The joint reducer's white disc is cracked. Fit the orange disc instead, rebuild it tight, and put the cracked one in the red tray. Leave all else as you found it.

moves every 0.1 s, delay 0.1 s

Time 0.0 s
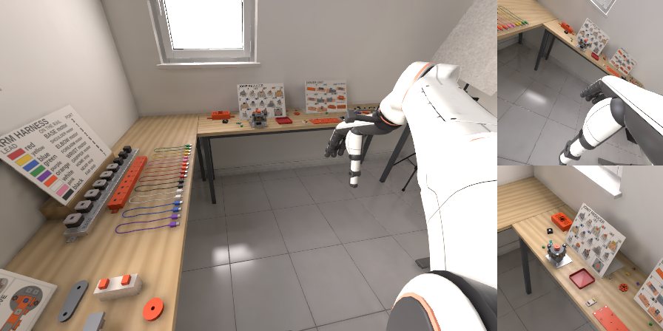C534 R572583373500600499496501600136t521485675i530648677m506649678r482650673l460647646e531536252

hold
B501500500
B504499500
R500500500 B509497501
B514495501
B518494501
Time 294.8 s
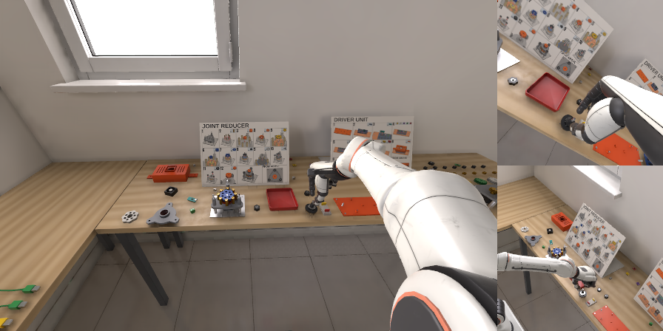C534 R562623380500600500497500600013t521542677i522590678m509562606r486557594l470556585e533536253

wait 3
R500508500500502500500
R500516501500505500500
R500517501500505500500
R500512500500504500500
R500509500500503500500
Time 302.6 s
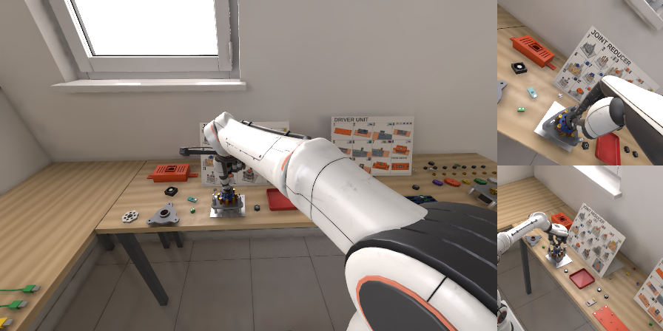C534 R479612388501600499496502600000t521552677i522583678m509564589r486561579l468560572e533536266

R501500500500499501500
R500501500500498500500
hold
R500500499
R501500499500502501500
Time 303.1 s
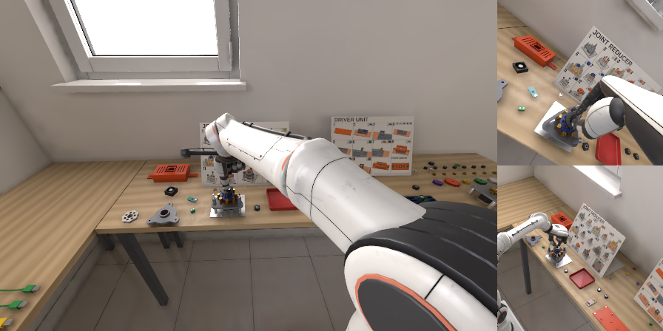C534 R479613388501600499494502600000t521552677i522583678m509564589r486561579l468560572e533536266

R501500499500504501500
R501500499500503500500
R501500499
hold
R501500499500498500500
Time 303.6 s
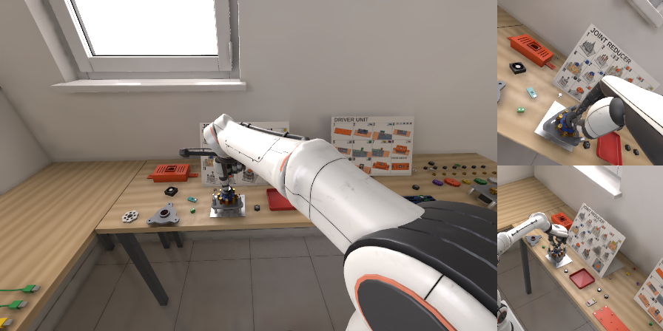C534 R479613388500600498498502600000t521552677i522583678m509564589r486561579l468560572e533536266

hold
Rt503515495i502487496
R501499500
hold
hold
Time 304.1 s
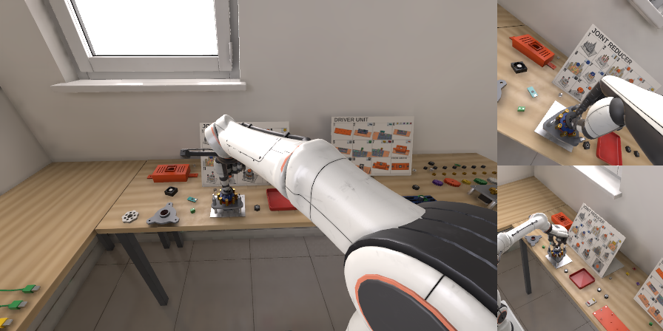C534 R479613388500600498496502600000t523553676i522583678m509564589r486561579l468560572e533536266

hold
hold
Rt500513495
hold
hold
R501501498503500499500
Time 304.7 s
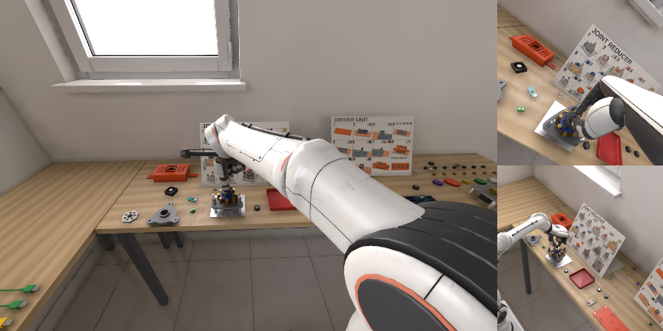C534 R479613388500600498496502600000t522553676i522583678m509564589r486561579l468560572e533536266

R501504498505500499500
R501504498
R501504499
R501502499
R501501499
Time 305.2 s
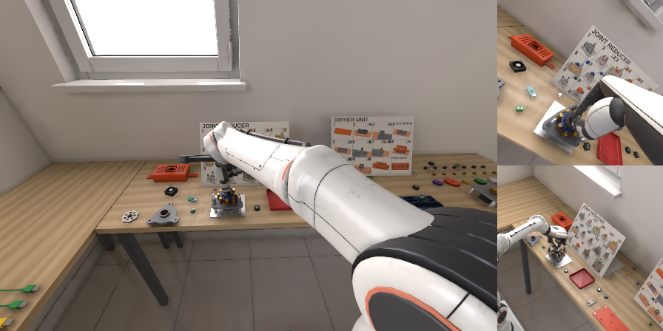C534 R479615388501600503496497600000t522553676i522583678m509564589r486561579l468560572e533536264

R501500500500499500500
R501500500500497500500
R501500500500498500500
R501500499500501500500
R500500499500503500500
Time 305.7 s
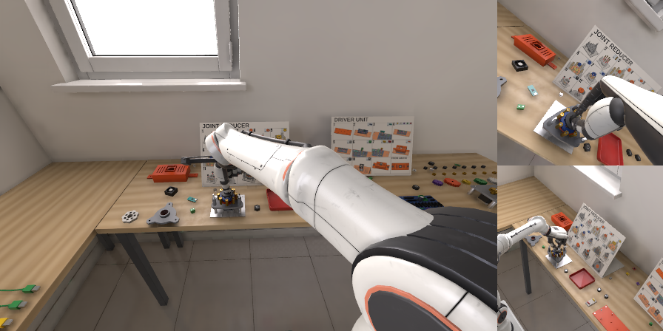C534 R479616388502600503493497600000t522553676i522583678m509564589r486561579l468560572e533536264

R500500499500503500500
R501499499500503500500
R501500499
R501500499500499500500
R501501500500497500500
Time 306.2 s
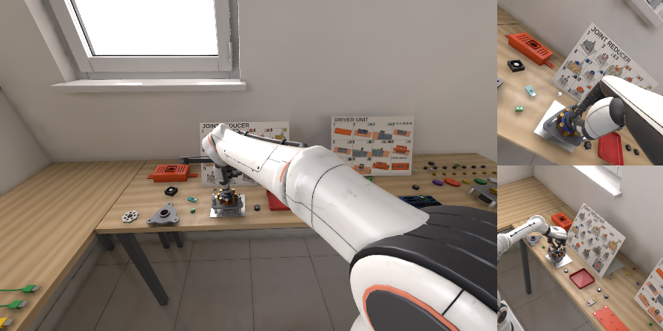C534 R479617388502600503498497600000t522553676i522583678m509564589r486561579l468560572e533536265

R501500500
hold
hold
Rt500513496i502485495
hold
hold
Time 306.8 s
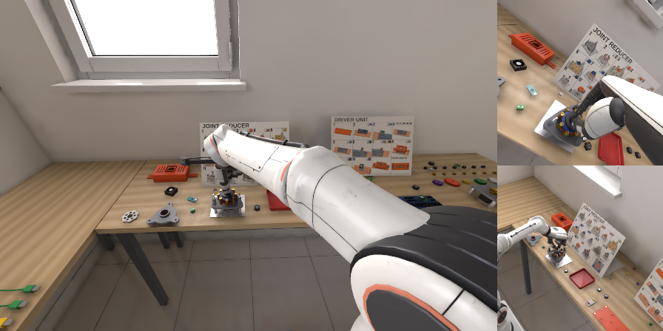C534 R479617388502600503495497600000t522553676i522583678m509564589r486561579l468560572e533536264

R501500499502500500500
R501501499504500500500
R501501499
R500500499
hold
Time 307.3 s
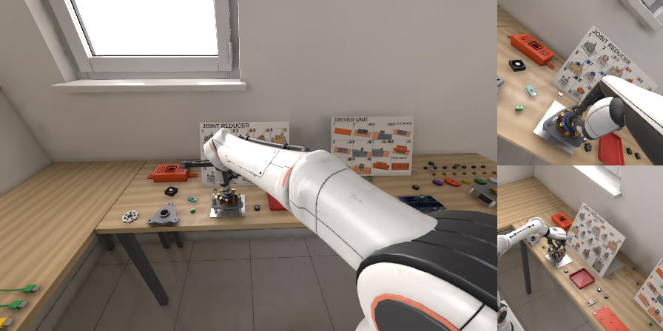C534 R479618388502600506496494600000t522552676i522583678m509564589r486561579l468560572e534536263

R501500499
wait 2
Rt500510497i502489496
Rt500503499i501496499
Rt500499500i500501500
Rt500499500i500501500
Rt500498500i499502500
Rt500498500i499502500
R501500500t500493500i499506500m500499502r500499502l500499502
Rt500493500i499506500m500501505l501497506
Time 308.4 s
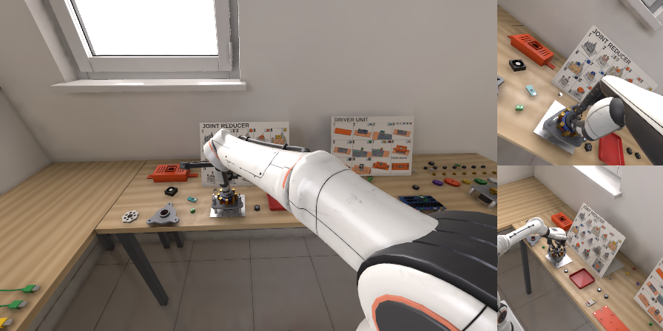C534 R479618388502600506496494600004t522550676i522585678m509564589r486561579l468560572e534536263

Rm500500507r500497508l501498505
Rt500497500m500496508r500498505l501498507
Rm499498509r500496506l500500504
R500495499m499499507r500497505
R500491499i500499500m499502505r500498504l501500502
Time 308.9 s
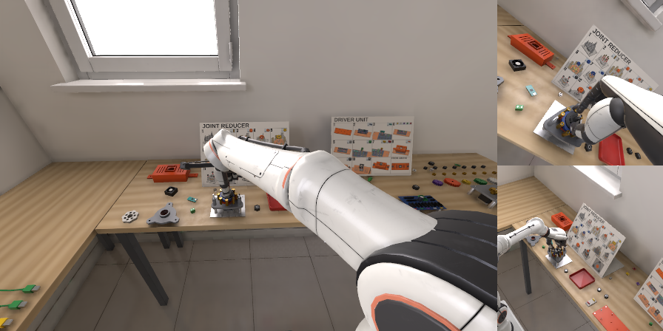C534 R479618388502600506496494600012t522542676i521592678m509561599r486557587l469557580e534536263

R500487500m500500503r500500503l501500502
R501486500m500500503r500501502
R501482500r500501502l500499502
R500481499r500501502
R500488500r500501502
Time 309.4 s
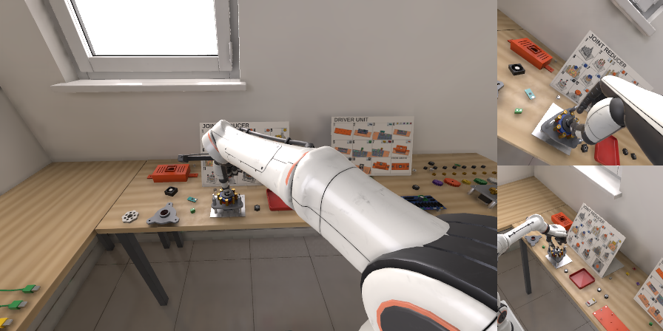C534 R479611388502600506496494600013t522542676i522591678m509561605r486556592l469557583e534536262

Rl501499501
hold
hold
R501499499
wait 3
Rt500498501i500503501
Rt499486503i500517503m499501513
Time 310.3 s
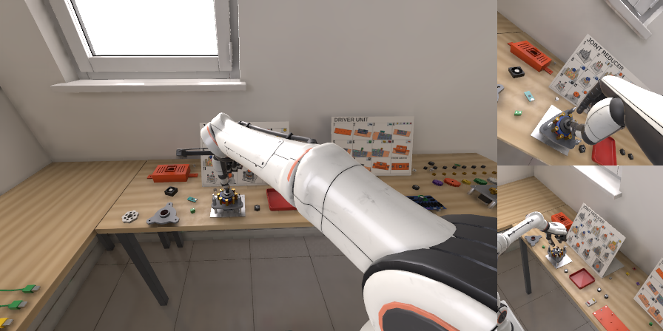C534 R479608388502600506496494600013t522542676i522591678m509561606r486557594l470555585e535535262

Rt499466504i503535503m498520549
Rt500452499i507541500m498552566
Rt501458496i509537496m500582553
Rt501474495i509523495m502559523
Rm502534502
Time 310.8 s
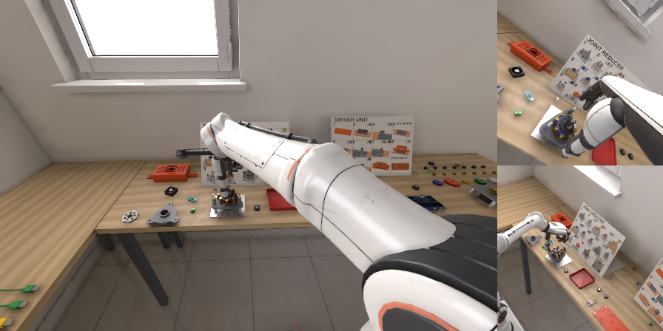C534 R479608388502600506495494600123t521490677i530642679m507627678r486557594l470555585e535536262

Rm501514499
hold
R496497499t500505501i501499499m500494500
R486493497t500511501i501493499m500489500
R474492495499500501500t500509501m500488500
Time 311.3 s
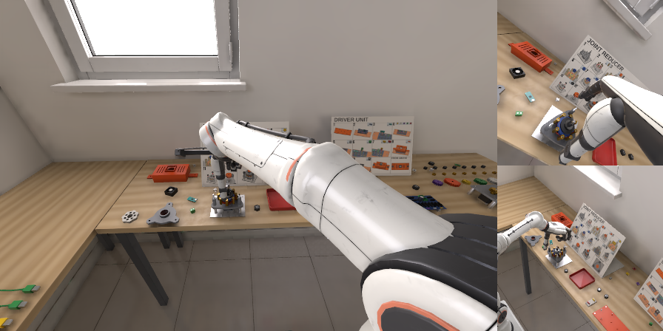C534 R477607388502600506496494600133t522487676i533639680m509643677r486557594l470555585e534536262

R462496493t500506501i500497498
R455499492499500500500t500504500i500501499
R453500491498500500500m500498500r500500499
R452500491498500501500t500508501i500497501m500496501r500501497l500501498
R453500491498500501500t500501500i500499500m500499500r500501500l501500500
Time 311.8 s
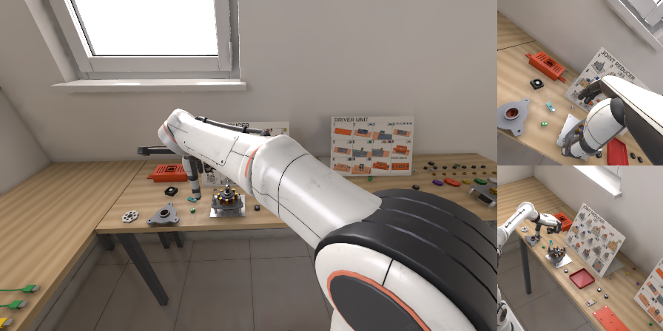C534 R455606384502600504496496600116t522498677i534636678m509634677r486557594l470555585e528536270

R452500491t500499500m500502500r500500501l500500501
R452499491499500501500
R454501491498500502500
R454504491i500501500
R463516493499499501500
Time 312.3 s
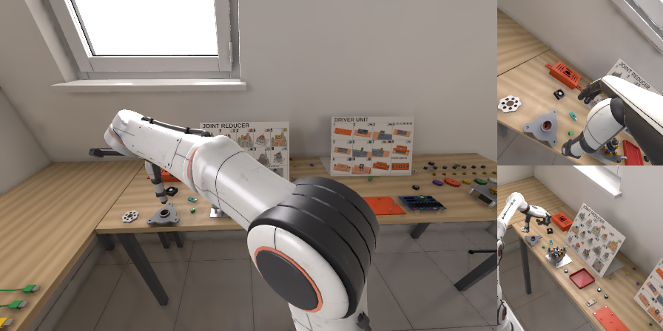C534 R428607380501600501497499600115t522498677i534634678m509635678r486557594l469555585e514540279

R479533496
R494541498
R500539499
R502533499
R502525499
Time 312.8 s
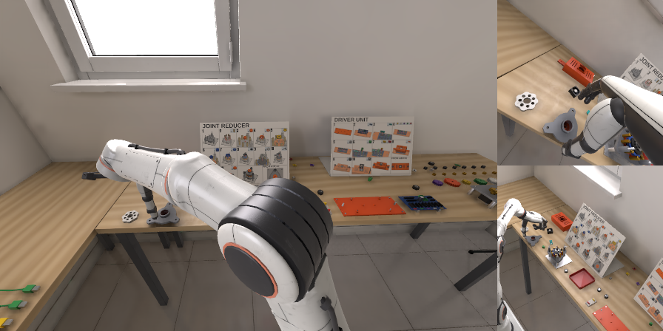C534 R419625378501600500496500600116t522498677i534635678m509635678r486557594l469555585e506544283

R501515499
R501506500
hold
hold
R501498499
hold
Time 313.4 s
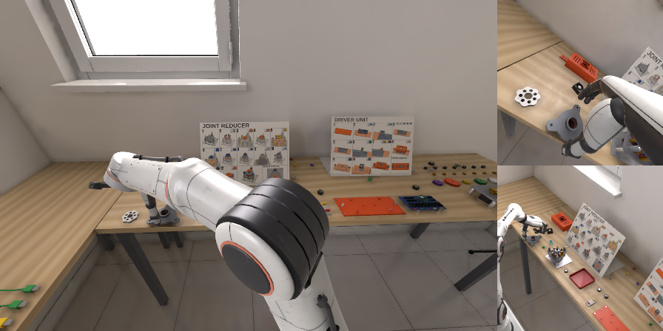C534 R419631378500600500496500600116t522498677i534635678m509635678r486557594l469555585e505544284

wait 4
R501499499
hold
hold
R500506499500501500500
R500513500
R501515500
R501512500
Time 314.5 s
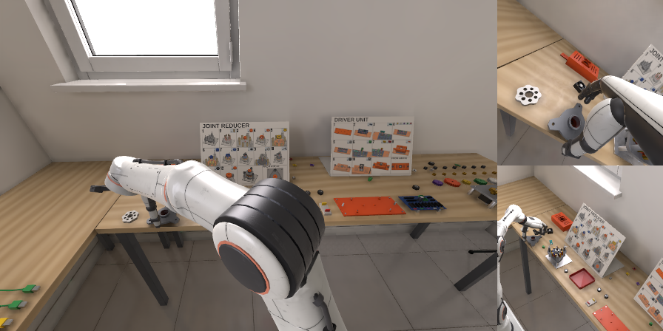C534 R419635378500600500497500600116t522498677i534635678m509635678r486557594l469555585e505545284

R501509499
R501507499
R501503500
hold
hold
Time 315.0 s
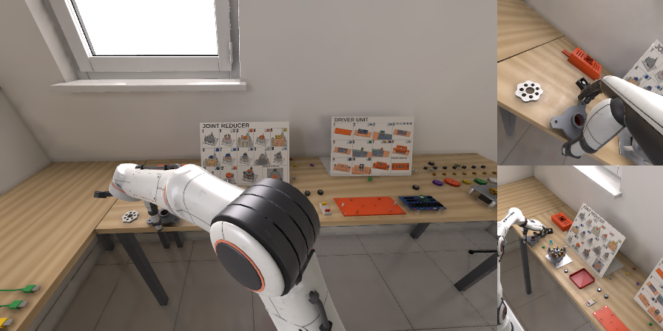C534 R419639378500600500497500600116t522498677i534635678m509635678r486557594l469555585e504545285

hold
Rt500504500i500496500m500495500
R501499499
Ri500496500m500495500
Rt500503500i500496500m500495500
Rt500504500i500496500m500495500
Ri500496500m500495500
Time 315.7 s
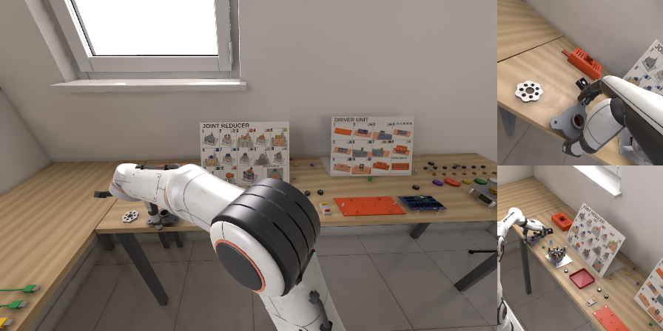C534 R419639378500600500497500600106t522502677i534630678m508629678r486557594l469555585e504545285

Rt499499500i500496500m501500500
Ri500496500
R501497499t500503500i500499500m500499500l501500499
R501495499t501512500i499497500m500495500r500500497l501501497
R501492500t501519500i499494500m500491499r500500496l501501496
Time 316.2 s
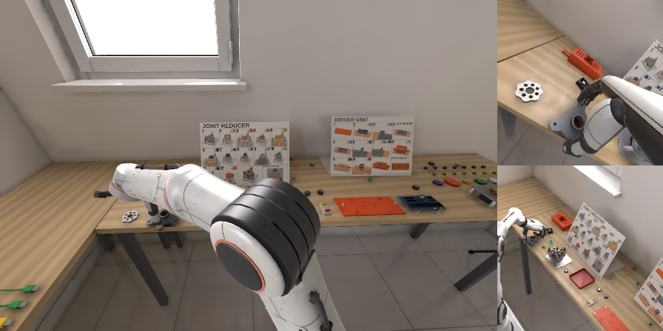C534 R419639378500600500497500600103t521503677i534626678m509627678r486557594l470555585e504545285

R501489500t501520500i499491500m500490499r500500496
R501485499t501520500i499489500m500488499r500500496l501501496
R500481499r500500496
R500483499r500500496l501501497
Rr500501496l500501497
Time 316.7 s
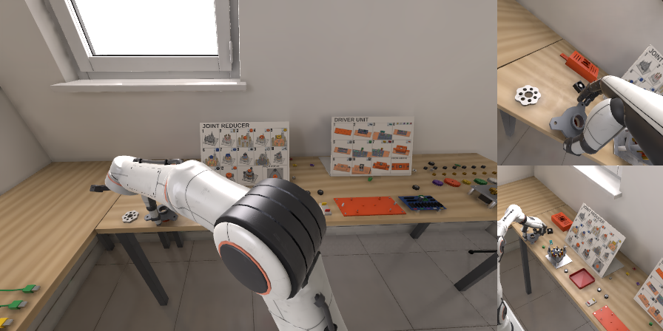C534 R419632378500600500497500600099t522506677i534626678m509626678r486557588l470557579e505545284

hold
R501499500t500520500r499501496l500501497
hold
Rr499501497l500501497
hold
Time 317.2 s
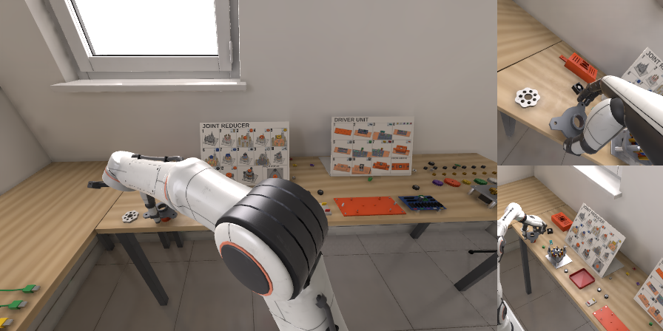C534 R419630378500600500497500600099t522506677i534626678m509626678r486558582l469559575e505544284

Rr500502498
hold
hold
R501486499r500502499
R501471499
R501458500
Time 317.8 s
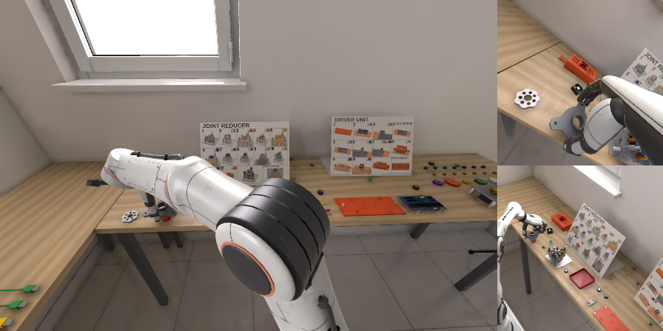C534 R419627378500600500497500600099t522506677i534625678m509626678r486561580l469559573e505544284

R504456500
R517464503
R532474507
R544486509
R548494510
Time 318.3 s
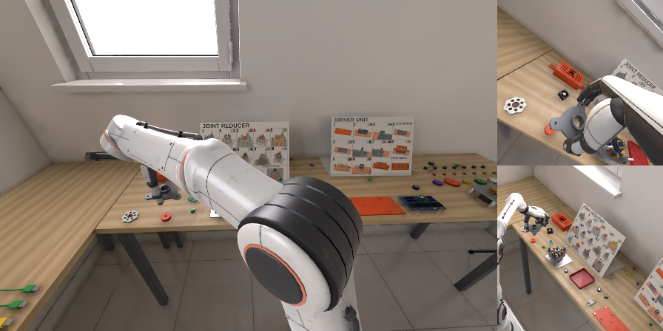C534 R429608381500600501497499600099t522506677i534625678m509626678r486561580l469559573e512541281

R548499510
R549499510
R549499510
R550499511
R550499510
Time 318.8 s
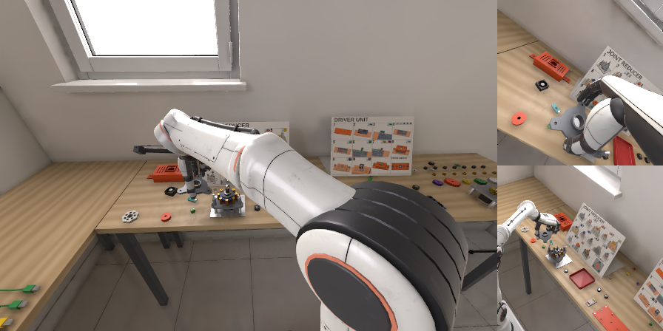C534 R455608386500600500497500600099t522506677i534625678m509626678r486561580l469559573e525537273

R546498509
R541498508
R534499507
R524503505
R515507503
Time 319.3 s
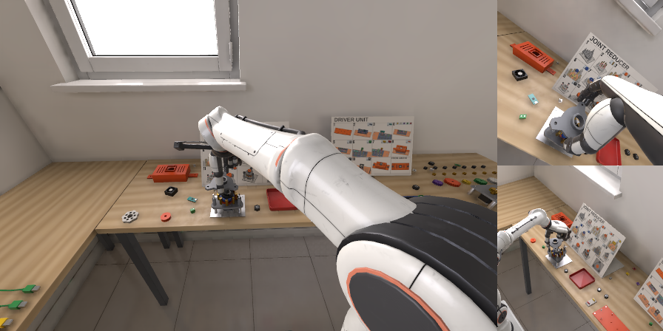C534 R477608390499600500497500600099t521506677i534625678m509626678r486561580l469559573e532536267

R507506501
hold
hold
hold
hold
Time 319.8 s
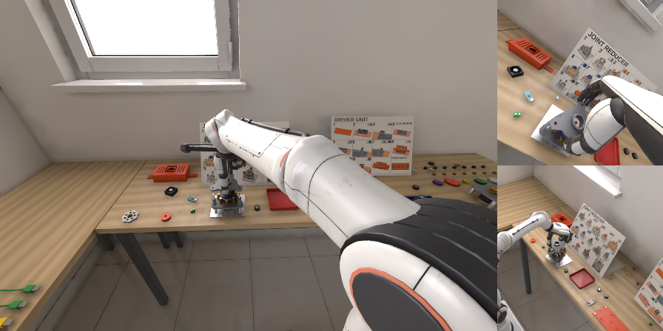C534 R479610391500600500497500600099t522506677i534625678m509626678r486561580l469559573e532536267

hold
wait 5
R500506500500500498500
R498511500500501497500
R498511499500501497500
R501506499500500499500
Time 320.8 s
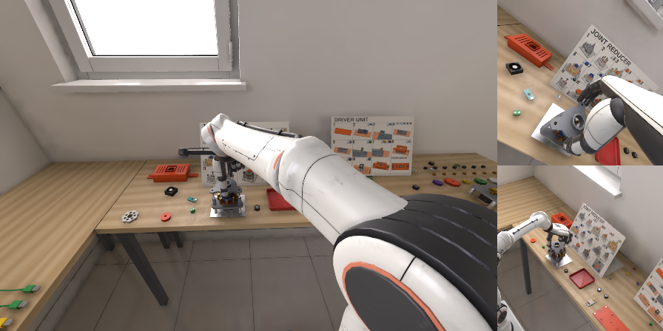C534 R479614391503600500498500600099t522506677i534625678m509626678r486561580l469559573e531536268

R501504499
R501503500
R501502500
hold
R501500499
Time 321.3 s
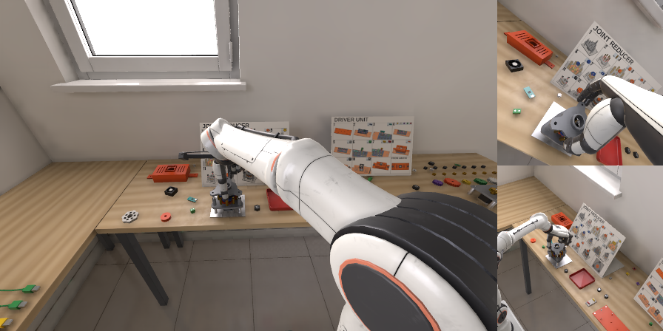C534 R479616391504600500498501600099t522506677i534625678m509626678r486561580l469559573e531536269

hold
R501500500
R501500500
R500500499
R500500499
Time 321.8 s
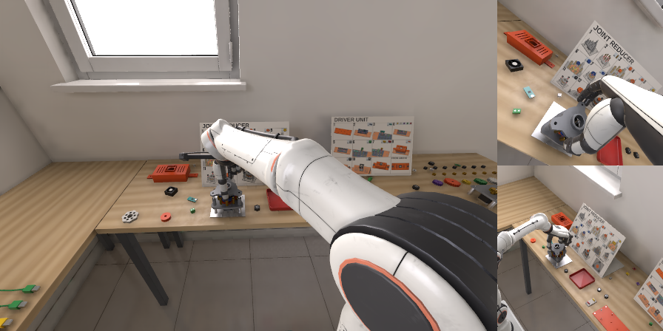C534 R479617391504600500498500600099t522506677i534625678m509626678r486561580l469559573e531536269

R501501499
hold
R501500499
hold
R501500499
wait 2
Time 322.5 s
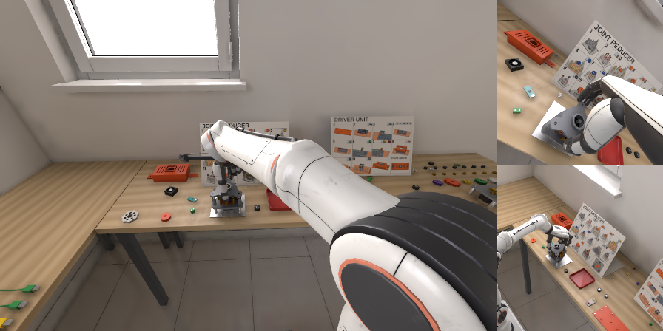C534 R479618391504600500498500600099t521506677i534625678m509626678r486561580l469559573e531536269

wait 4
R501502500
R502504500
R502505500
R501504500t502520500
R501503500
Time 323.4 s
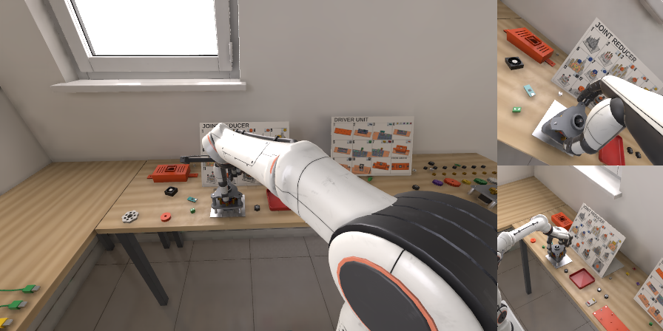C534 R479620391504600500498500600099t521506677i534625678m509626678r486561580l469559573e531536269

R501501499
R501501499
R500502499
R500503499
R501503499
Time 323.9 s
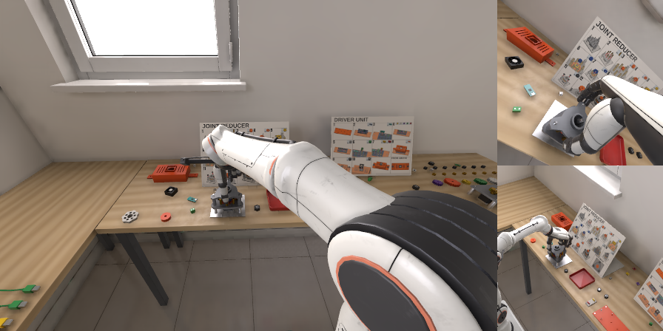C534 R479620391504600500498500600099t522506677i534625678m509626678r486561580l469559573e531536270

R501503499
hold
hold
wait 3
R501500499
R501497499500499500500t500520500
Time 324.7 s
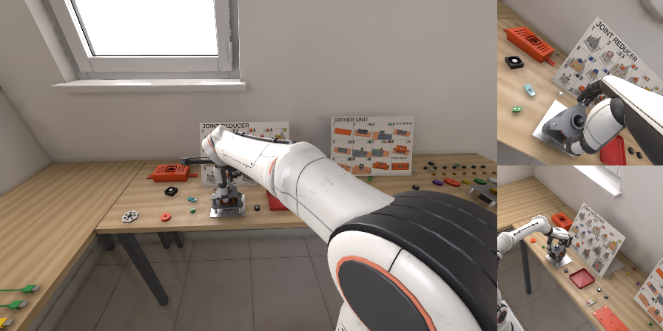C534 R479621391504600500498500600099t522506677i534625678m509625677r486561580l469559573e531536270

R501497500
hold
hold
R502500500
R502501500
R501501499
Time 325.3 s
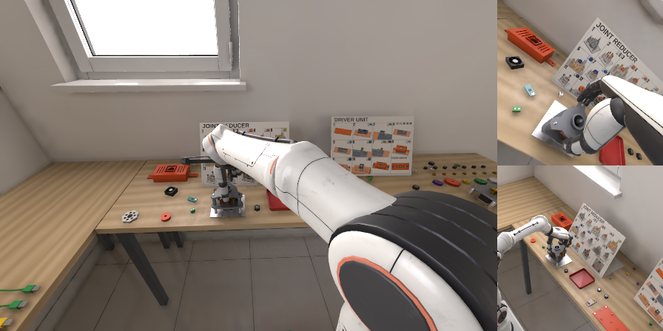C534 R479620391504600500497500600099t522505677i534625678m509626678r486561580l469559573e531536269

R501501499
R500502499
R500503499
R501504499
hold
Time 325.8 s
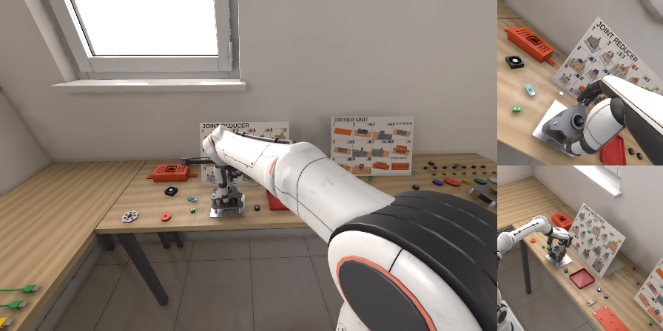C534 R479621391504600500497500600099t522505677i534625678m509626678r486561580l469559573e531536270

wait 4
R500502499
R499500499500501500500
R500498499
R501496499
R502497500
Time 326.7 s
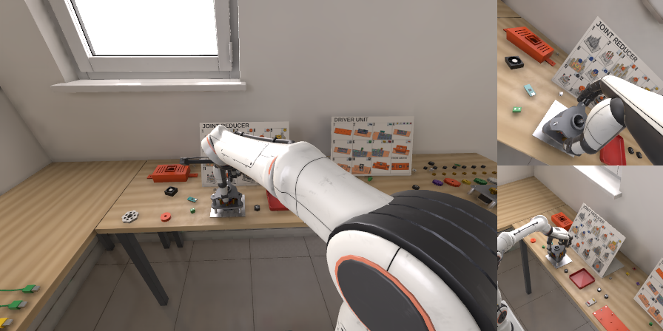C534 R479620391504600500498500600099t521506677i534625678m509626678r486561580l469559573e530536270

R502498500
R502499500
R501500500
R501501500
R501502499
